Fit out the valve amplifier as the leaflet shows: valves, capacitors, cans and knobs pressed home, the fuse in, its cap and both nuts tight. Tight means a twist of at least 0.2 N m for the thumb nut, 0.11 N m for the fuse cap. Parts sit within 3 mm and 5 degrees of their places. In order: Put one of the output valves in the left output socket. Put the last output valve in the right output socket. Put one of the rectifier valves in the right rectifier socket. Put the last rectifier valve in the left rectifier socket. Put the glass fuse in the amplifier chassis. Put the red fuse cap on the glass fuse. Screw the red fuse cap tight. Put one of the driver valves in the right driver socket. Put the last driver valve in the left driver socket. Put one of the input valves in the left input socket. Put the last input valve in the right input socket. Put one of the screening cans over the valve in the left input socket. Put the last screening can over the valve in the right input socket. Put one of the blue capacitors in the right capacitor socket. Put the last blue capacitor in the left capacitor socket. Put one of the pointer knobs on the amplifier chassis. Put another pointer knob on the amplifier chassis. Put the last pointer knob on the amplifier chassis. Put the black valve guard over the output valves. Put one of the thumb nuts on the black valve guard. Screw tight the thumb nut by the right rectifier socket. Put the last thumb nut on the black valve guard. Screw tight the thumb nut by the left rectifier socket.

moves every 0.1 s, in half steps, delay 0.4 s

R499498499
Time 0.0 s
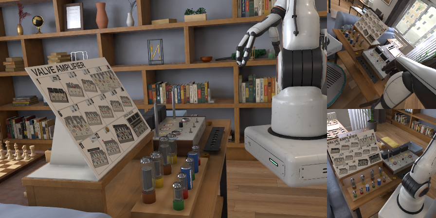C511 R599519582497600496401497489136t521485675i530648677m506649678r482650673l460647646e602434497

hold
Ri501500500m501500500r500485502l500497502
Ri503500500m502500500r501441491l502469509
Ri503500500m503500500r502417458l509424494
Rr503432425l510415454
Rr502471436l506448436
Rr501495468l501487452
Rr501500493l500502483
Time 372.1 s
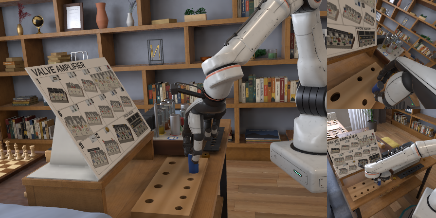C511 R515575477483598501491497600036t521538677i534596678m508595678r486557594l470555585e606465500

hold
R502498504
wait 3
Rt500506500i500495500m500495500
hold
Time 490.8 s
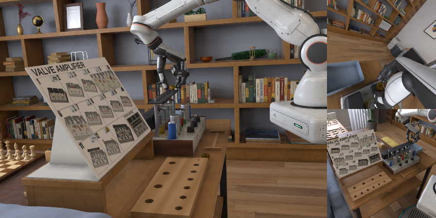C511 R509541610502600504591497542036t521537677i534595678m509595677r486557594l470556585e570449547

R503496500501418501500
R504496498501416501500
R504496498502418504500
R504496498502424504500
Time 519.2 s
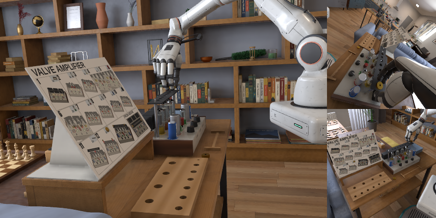C511 R509541605500600497458497409036t521538676i534595678m509595678r486557593l470555585e587447566

hold
hold
Rt500501500i500498500m500498500
Rt500504500i500495500m500495500
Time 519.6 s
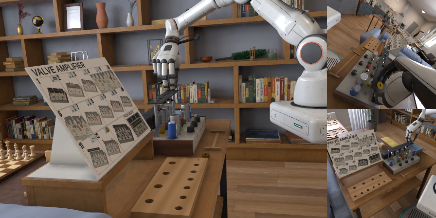C511 R509541605502600496464497407036t521538676i534595678m509595678r486557593l470555585e584450568

Ri500495500m500495500
Rt500503500i500495500m500495500
Rt500503500i500495500m500495500
Rt500503500i500495500m500495500
Rt500503500i500495500m500495500
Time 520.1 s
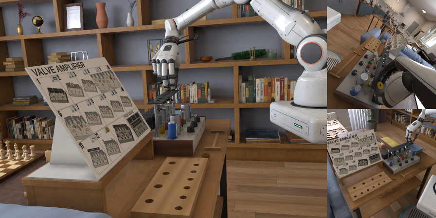C511 R509541605502600496465497407032t521539676i534593678m509593678r486557593l470555585e583451568

Rt500504501i500499500m500500499
Rt500508498i499495498m500495497r500500499l501500499
R503498500t501519494i498490496m500490495r500500496l501500496
Rt503528489i497485494m499485493
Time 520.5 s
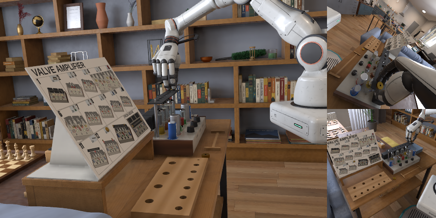C511 R509541605502600496465497407023t522543676i534587678m509587678r486557593l470555585e583451568

Ri497486495m499485494r500500496l501501496
Ri497485495m499485494r500500496l501501496
Rr500501496
Rr500501496l500501497
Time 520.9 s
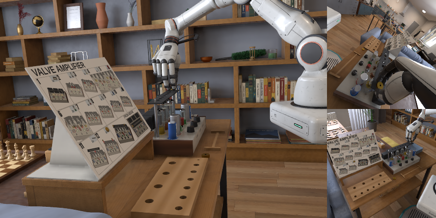C511 R509541605502600496465497407018t522546676i534585678m509586678r486557592l470555583e583451568

Rr500501496l500501497
hold
Rr499501497l500501497
R503494497
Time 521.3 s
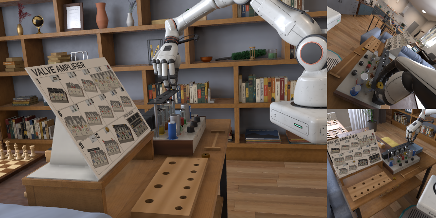C511 R509541605502600496465497407016t522547676i534584678m508584677r486557586l471557578e583451568

Rr499502498l500501498
hold
hold
R503496500500514500500r500502499l500501499
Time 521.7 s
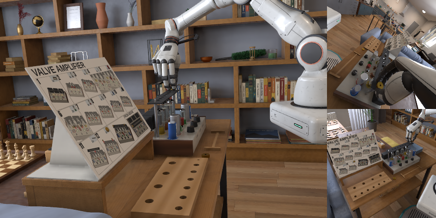C511 R509541605502600496465497407016t522547676i534584678m508584677r486558583l470558575e583451568

R504496498500530500500
R504496498501544501500
R504496498501556501500
R504496498501562501500
R503496500501564501500
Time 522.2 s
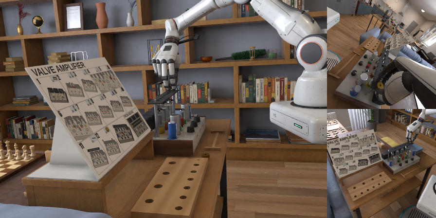C511 R509541605503600495461497408016t522547676i534584678m508584677r486560580l469559573e584450568

R504496498503562503500
R504496498503564503500
R504496498503564503500
R503496497503562500500
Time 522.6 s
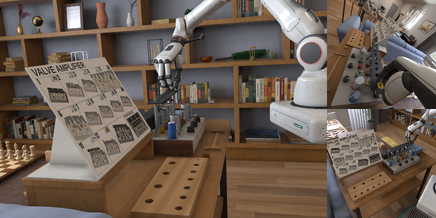C511 R508541605501600494428497431016t522547676i534584678m508584677r486561580l469560572e592441562

R503496497503560500500
R503496497504558501500
R503496500504550501500
R501496499503544500500
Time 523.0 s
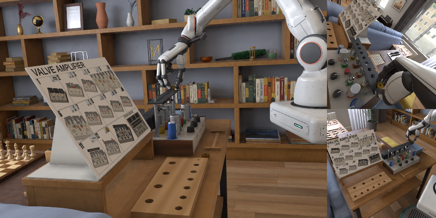C511 R507541605498600495404497473016t522547676i534584678m508584677r486561580l469560572e600432553

R501496499503540500500
R503498500503536500500t501527491m500487495
R503496500503530500500
R501496499501526499500
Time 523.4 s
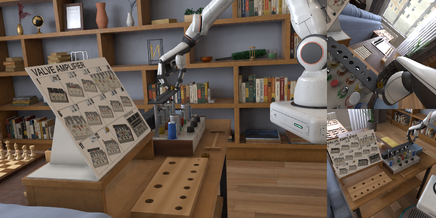C511 R506541606497600496401497511016t522547676i534584678m508584677r486561580l469560572e605427544

R501498499501524499500
R503498500501522499500
R503496500500520500500
R503498500500520500500
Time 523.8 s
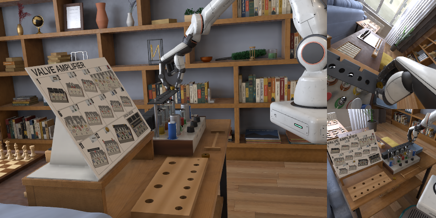C511 R506541607495600498409497542016t522547676i534584678m509584678r486561580l469560572e608425539

R501498499501520499500
R501498499501520499500
R503498500500522500500
R503498500500522500500
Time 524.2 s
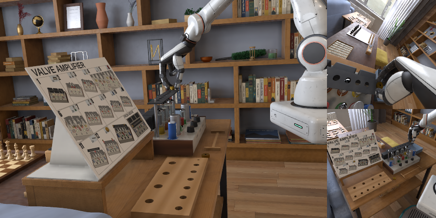C511 R506541607495600498418497557016t521547676i534584678m509584678r486561580l469560572e608425537

R503498500501524499500
R503498500501528499500
R503498500500534500500
R503498500500540500500
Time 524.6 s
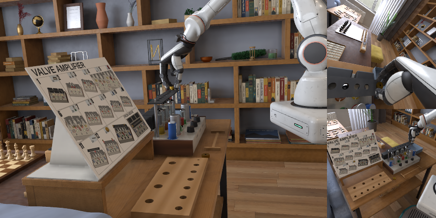C511 R506541607495600499428497570016t521547676i534584678m509584678r486561580l469560572e608425535

R503498500501548499500
R503498500500556497500
R501498499500562497500
R501498499501564499500
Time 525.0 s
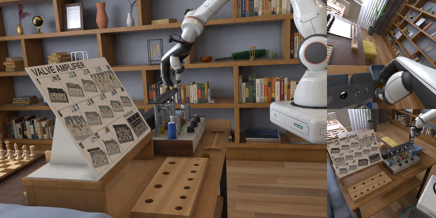C511 R506541608495600500442497581016t521547676i534584678m509584678r486561580l469560572e606425534

R503498500501560499500
R501498501499560499500t503528490
R501498501499562499500
R501496501499562499500
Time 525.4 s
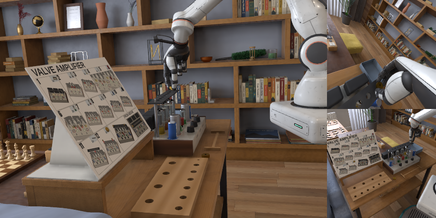C511 R506541609496600502484497599016t521547676i534584678m509583678r486561580l469560572e600427534

R501496501499562499500
R501498501499562499500
R501496501499562499500
R501496501499562499500
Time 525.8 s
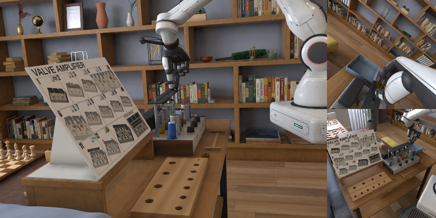C511 R507541610497600504526497597016t521546676i534584678m509583678r486561580l469560572e589432537

R503496503499562499500
R503496503497562500500
R503496503497562500500
R504496501499560501500
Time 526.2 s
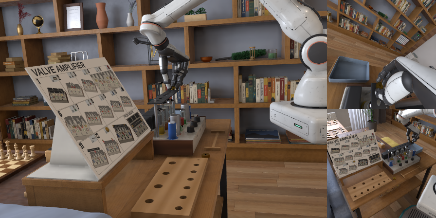C511 R508541610499600505568497573016t521546676i534584678m509583678r486561580l469560572e577441542

R504496501499546501500
R503496503499534501500
R503496503497518500500
hold
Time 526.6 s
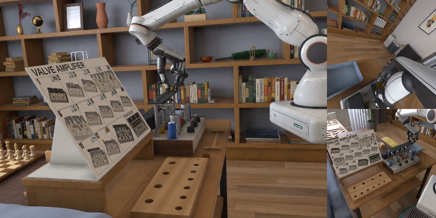C511 R509541610502600505594496533016t521546676i534584678m509583678r486561580l469560572e568452549

R504496501
hold
Rt502522493i498489497m499491496
Rt501507498i499496499m500497499
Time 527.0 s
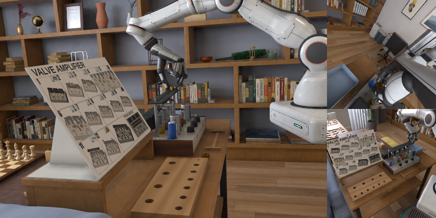C511 R510541609504600504600496500016t521546676i534584678m509583678r486561580l469560572e564459554

Rt500499500i500501500m500501500
Rt500499500i500502500
Rt500499500i500502500m500502500
Rt500499500i500502500m500503500
Rt500496500i500506500m500508500r500499502l500499502
Rt501493500i500508500m500511500r500500505
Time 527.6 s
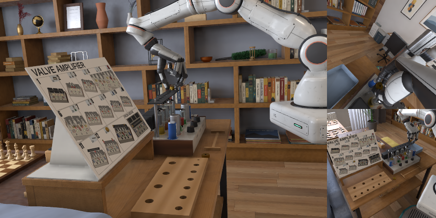C511 R510541609504600504600496500020t521543677i534585678m508584678r486561580l469560572e564459554

Ri500507500m500508500r500499506l501497507
Rt500499500m500503500r500495506l502496506
Rr500496506l501498507
Rr500499507l501499506
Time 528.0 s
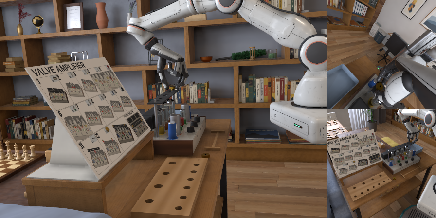C511 R510541610504600503600496500025t521541677i534588678m508588678r486561580l469560572e565459554

Rl500501504
Rr500500503l500500502
Rr500500501
R501498499501498501500
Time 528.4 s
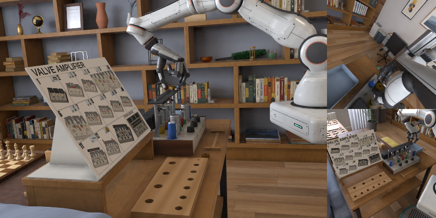C511 R510541610503600503600497500037t521537677i534595678m509596678r486556589l470555581e565459554

R501498499501482501500
R503498497500462500500
R503496497500442500500
R504496498500426500500
R503496497501418501500
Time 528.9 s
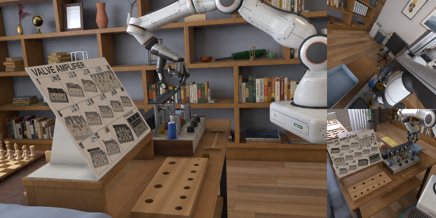C511 R510541610503600503600497501036t521538677i534595678m509596678r486557594l469556584e565459554

R503496497501416501500
R503496497501416501500
R503496500503416500500
R504496498501416501500
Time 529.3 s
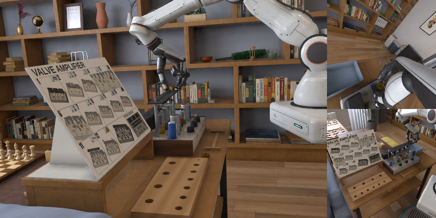C511 R509541610502600504591497542036t521538677i534595678m509596678r486557594l469555584e570449547

R503496497501418501500
R504496498501418501500
R504496498500418503500
R504496498500424503500
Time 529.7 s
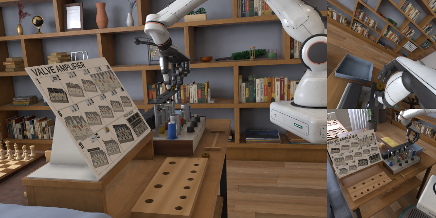C511 R507541610499600504547497588036t521538677i534595678m509596678r486557594l469555584e584436539

R503498500500430503500
R503498500500442503500
R504496501500452503500
R504496501500458503500
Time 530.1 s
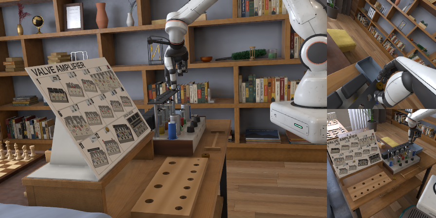C511 R506542609498600502493498600036t521538677i534595678m509596678r486557594l469555584e599428535

R504496501500464503500
R503498503500468503500
R503498503499472501500
R501498501499472501500
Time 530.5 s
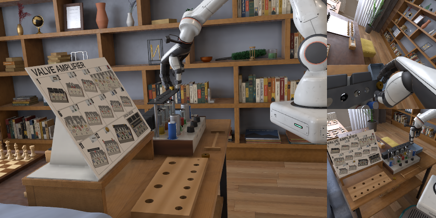C511 R506541608497600501442498582037t521538677i534596678m509596678r486557594l469555584e606425534

R501496501499472501500
R501498501499472501500
R501498501499468501500
R501498501499466501500
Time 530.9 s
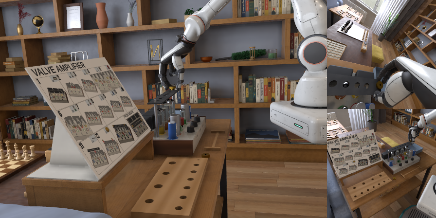C511 R506541607496600500424497564036t521538677i534595678m509596678r486557594l469555584e608425536

R500498500499462501500
R500498500499456501500
R500498500496446502500
R501496501496438502500
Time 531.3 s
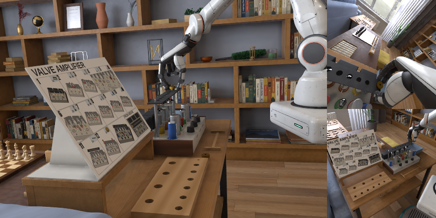C511 R506541607497600499411497545036t521538677i534595678m509596678r486557594l469555584e608425538

R501498501499430501500
R500498500497422500500
R500500500497418500500
R501500501497418500500
